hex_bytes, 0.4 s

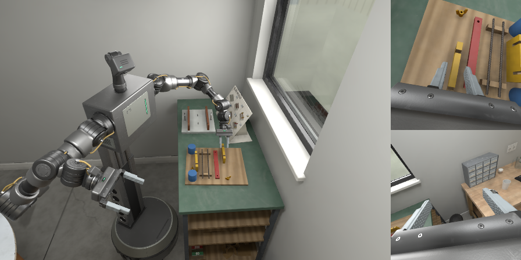R -204 673 497, 93 31 -20, -21 1 -98, 110. L 202 1133 1246, 0 79 -62, -100 0 0, 36. Base. Camera 1229, 0 62 78, 100 0 0

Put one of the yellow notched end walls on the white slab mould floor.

80080080080080080000076D8109A17EB7FF815AB8800800800
